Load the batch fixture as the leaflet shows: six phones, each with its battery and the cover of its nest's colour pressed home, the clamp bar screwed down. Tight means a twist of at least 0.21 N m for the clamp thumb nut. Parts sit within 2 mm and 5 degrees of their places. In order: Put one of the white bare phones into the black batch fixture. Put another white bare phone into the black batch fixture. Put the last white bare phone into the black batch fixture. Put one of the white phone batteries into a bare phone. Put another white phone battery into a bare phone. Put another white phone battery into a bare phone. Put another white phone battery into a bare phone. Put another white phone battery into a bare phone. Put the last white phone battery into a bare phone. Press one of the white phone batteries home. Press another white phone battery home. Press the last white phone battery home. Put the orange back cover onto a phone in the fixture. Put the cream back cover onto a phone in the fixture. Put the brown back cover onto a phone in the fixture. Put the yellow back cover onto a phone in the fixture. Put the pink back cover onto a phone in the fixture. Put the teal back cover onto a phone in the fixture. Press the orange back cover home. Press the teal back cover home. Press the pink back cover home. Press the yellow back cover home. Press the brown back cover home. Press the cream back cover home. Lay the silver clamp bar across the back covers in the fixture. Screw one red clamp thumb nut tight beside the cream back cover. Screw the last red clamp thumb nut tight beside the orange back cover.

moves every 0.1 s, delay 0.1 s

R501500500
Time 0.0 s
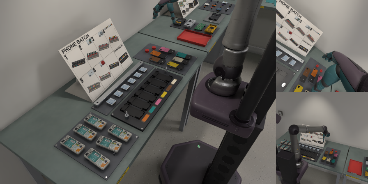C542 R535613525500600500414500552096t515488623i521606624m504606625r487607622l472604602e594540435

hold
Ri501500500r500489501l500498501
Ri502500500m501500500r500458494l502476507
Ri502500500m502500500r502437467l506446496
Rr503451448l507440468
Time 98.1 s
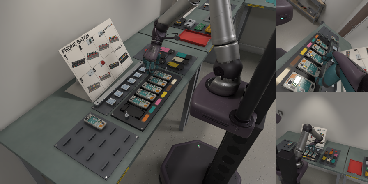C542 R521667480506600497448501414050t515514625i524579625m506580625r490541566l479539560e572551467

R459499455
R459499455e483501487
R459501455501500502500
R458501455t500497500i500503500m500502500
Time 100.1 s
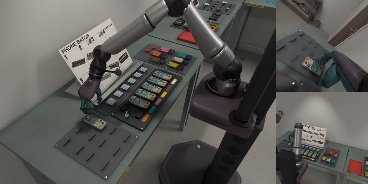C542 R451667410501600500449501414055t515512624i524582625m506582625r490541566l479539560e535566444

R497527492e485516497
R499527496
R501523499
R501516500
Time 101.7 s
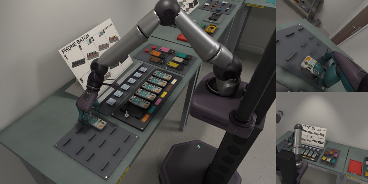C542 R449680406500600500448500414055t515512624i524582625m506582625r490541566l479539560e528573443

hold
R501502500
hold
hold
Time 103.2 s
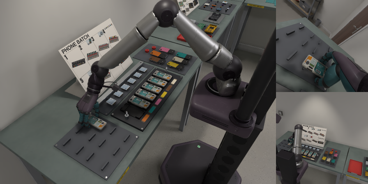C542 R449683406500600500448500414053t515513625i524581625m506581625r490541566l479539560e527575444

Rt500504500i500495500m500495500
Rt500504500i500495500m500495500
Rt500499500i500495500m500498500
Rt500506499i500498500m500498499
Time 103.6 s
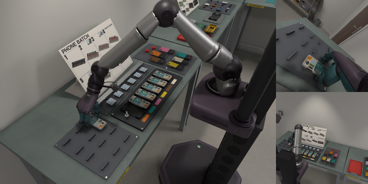C542 R449683406500600500448500414043t515517625i524575625m506575625r490541566l479539560e527575444

Rt501518497i499494499m500493498r500500497l500500498
Rt502529493i499489498m500489497
Rt503529492i498487497m500487496r500500497l501500497
Rt503529491i498484496m499484495r500500497
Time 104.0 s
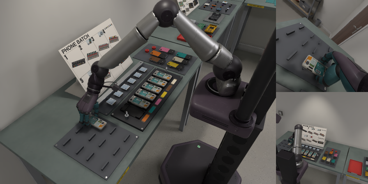C542 R449683406500600500448500414040t515519624i524574626m506574625r490541564l479539558e527575444

Rt503529492l501500498
Rr500500497l500500498
Rl500500498
Ri499485497m500486496r500501497l500500498
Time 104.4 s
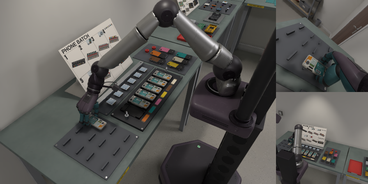C542 R449683406500600500448500414039t515519624i523573625m506573625r490540560l479539555e527575444

hold
Rr500501498l500501498
R501496500
R501492500
R502488500r500501499l500501499
R502484500
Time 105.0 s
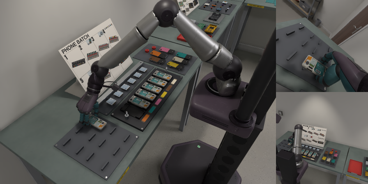C542 R449682406500600500448500414039t515519624i524574625m506574625r490541557l479540552e527574444

R503479499
R502472498r499501499l500501499
R504468499
R508465502
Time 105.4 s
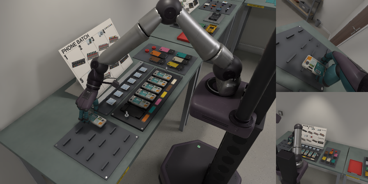C542 R449676406500600500448500414039t515519624i524574626m506574625r490542556l478542551e530571443

R514470506
R521477510
R528486514499500499500e521481505
R537492517
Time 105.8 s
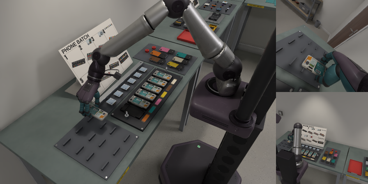C542 R452666407500600500448500414039t515519624i524574626m506574625r490543556l478542551e536565443

R545496520
R551497523500500499500
R555498525500499498500
R555498526
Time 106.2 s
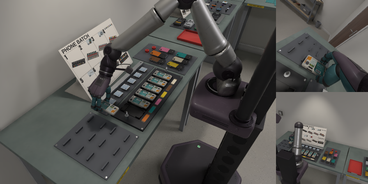C542 R465664413500600500448500414039t515519624i524574626m506574625r490543556l478542551e545558446

R551500524499499498500
R546502520
R539506516
R531511512
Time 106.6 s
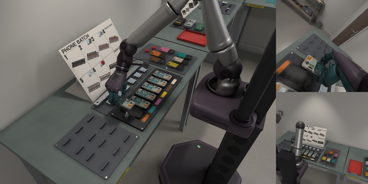C542 R482665421502600499449500414039t515519624i524574625m506574625r490543556l478542551e556552450

R522517509
R513522505
R506523502e486509507
R503521500
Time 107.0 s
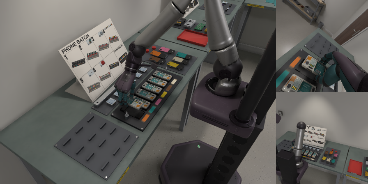C542 R490669424502600499449500414039t515519624i524574626m506574625r490543556l478542551e558551453

R502514500
hold
hold
hold
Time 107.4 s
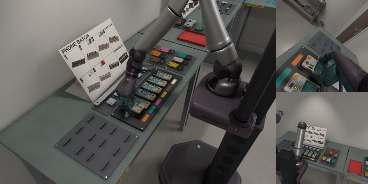C542 R491675424503600499449500414039t515519624i524574626m506574625r490543556l478542551e554554455

hold
R501502500
R501504500
R501506500
R501506500500501501500
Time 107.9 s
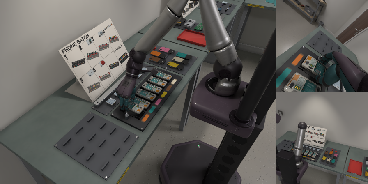C542 R491676424503600499449500414039t515519624i524574626m506574625r490543556l478542551e553554455

R501506499
R502506499
R502504500501500501500
hold
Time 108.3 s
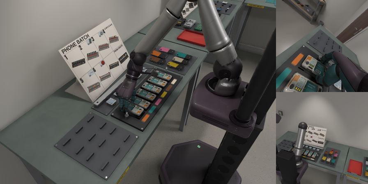C542 R491679424502600499449500414039t515519624i524574625m506574625r490543556l478542551e552555456

R501500500
hold
hold
hold
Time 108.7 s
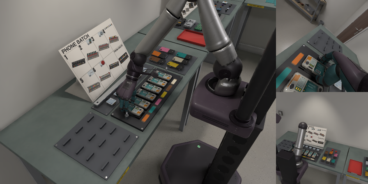C542 R491679424501600500449501414039t515519624i524574626m506574625r490543556l478542551e552556457

R501500501
R501500501499501501500
R501502502
R502503501
hold
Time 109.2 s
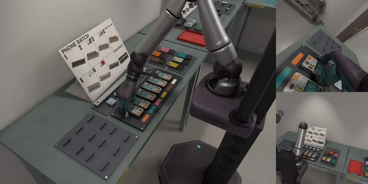C542 R490680424501600499448500414039t515519624i524574626m506574625r490543556l478542551e552556457

R501502499
hold
hold
hold
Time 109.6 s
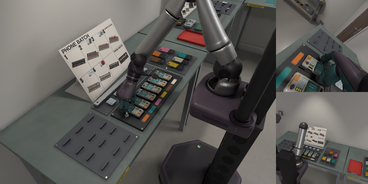C542 R490681424500600499448500415039t515519624i524573625m506574625r490543556l478542551e551557458

R502500500499500499500
hold
R501501501499500498500
R501502501
R500502501
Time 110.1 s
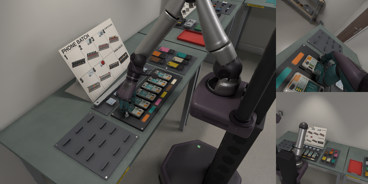C542 R491681424502600498448499415039t515519624i524573626m506574625r490543556l478542551e551557458

hold
hold
hold
Rt501515497i499492498m500493498
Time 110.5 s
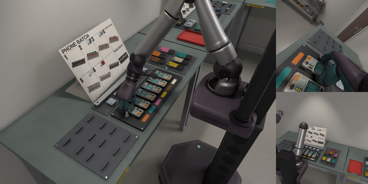C542 R490681424502600498448500414039t515519624i524573625m506573625r490543556l478542551e550557458

Rt500501500i500500501m500499500
Rt500498500i500502500m500502500
R501500501t500497500i500504500m500505501
Rt500497500i500505500m500505501
